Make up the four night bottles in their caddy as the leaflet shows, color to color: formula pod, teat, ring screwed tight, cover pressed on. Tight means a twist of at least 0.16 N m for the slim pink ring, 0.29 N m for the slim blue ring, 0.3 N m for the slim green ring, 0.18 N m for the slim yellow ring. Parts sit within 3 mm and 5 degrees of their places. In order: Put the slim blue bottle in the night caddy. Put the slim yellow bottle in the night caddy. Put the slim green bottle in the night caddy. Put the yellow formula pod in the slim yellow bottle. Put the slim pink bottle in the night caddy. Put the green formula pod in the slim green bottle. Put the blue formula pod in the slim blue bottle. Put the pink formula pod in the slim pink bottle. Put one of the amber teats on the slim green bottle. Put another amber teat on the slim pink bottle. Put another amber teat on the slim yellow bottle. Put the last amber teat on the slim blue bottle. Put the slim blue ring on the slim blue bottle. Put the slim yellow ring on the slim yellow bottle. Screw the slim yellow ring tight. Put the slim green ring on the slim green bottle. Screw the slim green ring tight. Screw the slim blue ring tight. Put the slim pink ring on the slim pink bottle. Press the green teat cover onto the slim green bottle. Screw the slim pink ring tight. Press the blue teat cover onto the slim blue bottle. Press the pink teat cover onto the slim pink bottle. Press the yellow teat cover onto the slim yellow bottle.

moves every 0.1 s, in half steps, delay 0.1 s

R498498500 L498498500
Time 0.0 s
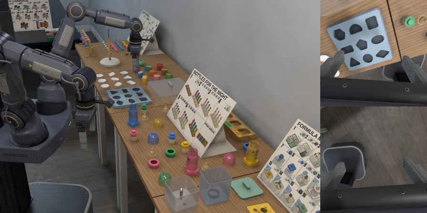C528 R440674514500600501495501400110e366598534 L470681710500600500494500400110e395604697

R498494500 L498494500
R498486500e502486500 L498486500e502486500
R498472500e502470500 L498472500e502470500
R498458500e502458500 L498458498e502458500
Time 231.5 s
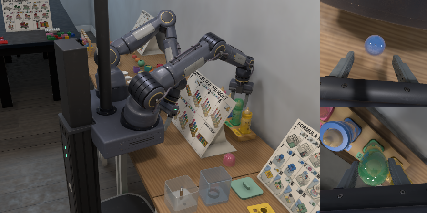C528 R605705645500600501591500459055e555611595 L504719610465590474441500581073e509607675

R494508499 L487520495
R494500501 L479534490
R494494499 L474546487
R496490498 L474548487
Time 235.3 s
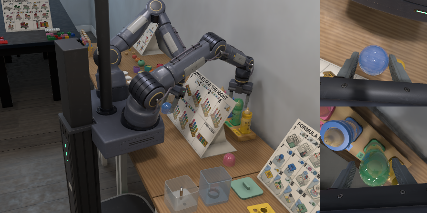C528 R604705645499600500591501460069e555611595 L514699622467590471434500575056e494596686

R498494498 L563434557500490500500
R498486498 L559434560500490500500
R498472500 L557436558500492500500
R498456500 L556446552500492500500
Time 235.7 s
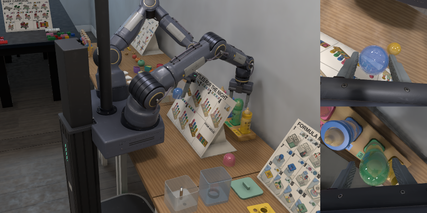C528 R604704645499600500591501459069e555610595 L527685634470590469428500570056e487593689

R503442492 L549458541502492500500
R509436473504502498500 L531470527502494500500
R516442448506504497500 L518480514
R525456419508504495500 L507490505
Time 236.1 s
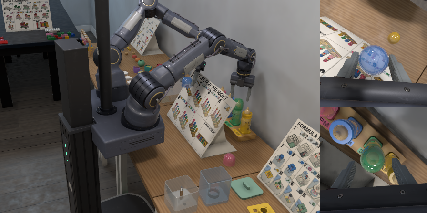C528 R605693643500600501591501459069e553603591 L537675644471590467425500566056e486592690

R534476404510504495500
R541488399511504495500
R541496399511504495500
R537496397511504495500
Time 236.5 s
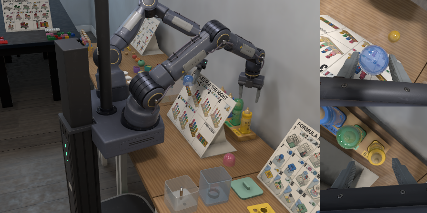C528 R612687624504600508590500456069e555593576 L538674644472590467425500566056e487592689

R527496394511506495500
R514498394511506493500
R495498396513506492500
R473498398513506492500
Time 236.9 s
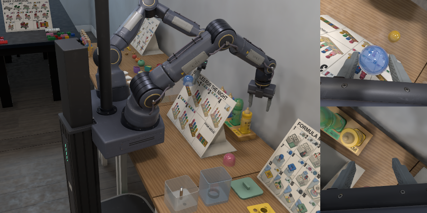C528 R618687602509598517588500453069e555588559 L538674644472590467425500566056e487592690

R453496403513506492500
R436494413513506492500
R424492428511504495500
R415494441510504495500
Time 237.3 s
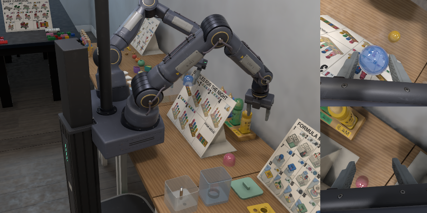C528 R610686582515595526586500449069e547580541 L538674644471590467425500566056e487592689

R412500447510504495500
R412506447510504495500
R416522449510504495500
R429548456508504495500
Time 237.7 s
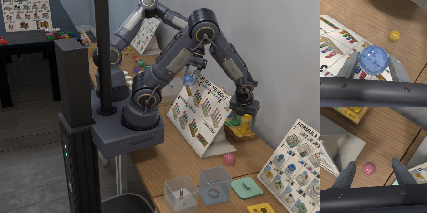C528 R592687570520593532585500447069e534573529 L538674644471590467425500566056e487593690

R448572468506502497500
R466584480504502498500
R479586488
R485586496
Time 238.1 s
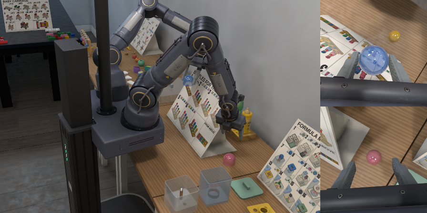C528 R580700563523590536583500445069e537579518 L538674644472590467425500566056e487593690

R492574499502500500500 L496498500
R496558498
R500536496
R498516500
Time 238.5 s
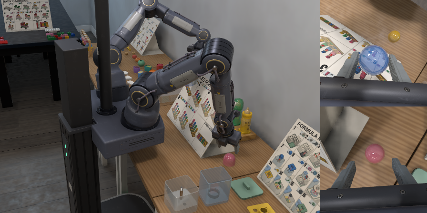C528 R579716562524590537583501444069e547593511 L538674644472590468425500566056e487592690

hold
hold
hold
hold
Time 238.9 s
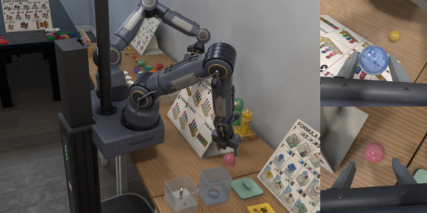C528 R579719562524590537583501445069e549595511 L538674644472590467425500566056e487592690

hold
L496500502
hold
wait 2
R502512504 L502476504500496500500
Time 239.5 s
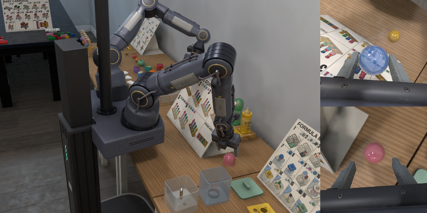C528 R579718562524590537583501445069e549595511 L538674644472590467425500566056e486593690

R509528511 L515456506500488500500
R512542517 L548450515500470500500
R510548517 L579456523500452500500
R510546519 L598470527498440500500
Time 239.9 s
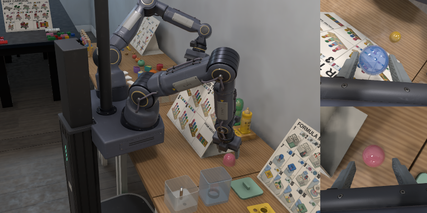C528 R581724564524590537583501445069e553601512 L543667646475590465418500557056e486591689

R510540517500500498492 L602486527500436500500
R506532515 L604494533500432500500
R503524512498500500478 L602494535500432498500
R499512508 L603494537502432498500
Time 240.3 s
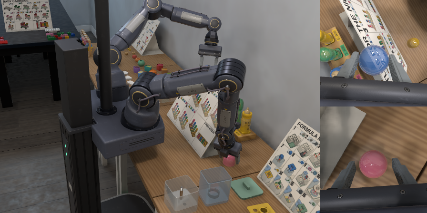C528 R583733568524590537583500445069e559610514 L565663652492590457401499515056e492595686

L604500533502432498500
L594524530500440498500
R498502500 L580550531500448498500
L555572526500462498500
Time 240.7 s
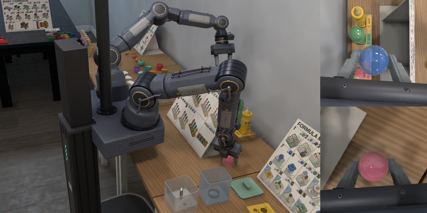C528 R583734568524590536583500445056e560611516 L586664659513590459405499468056e501601682

L538584518502474498500
L523588511502484500500
R498500500 L513582505500492500500
R500494500 L504564502500496498500
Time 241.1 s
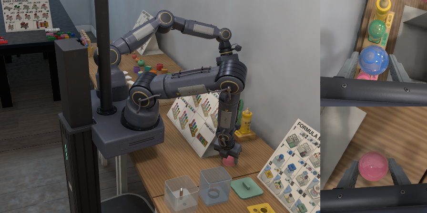C528 R583734568524590536583501445056e560611515 L596681663522590463414499449056e507611681

R500482500 L498544498
R500460500 L496520496
R498444496
R496444498
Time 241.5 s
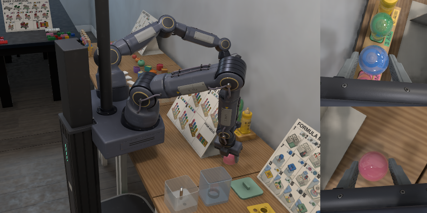C528 R584731568524590536583500445056e559607516 L597691663523590463415500447056e508615682

R496454500
R496474502
hold
hold
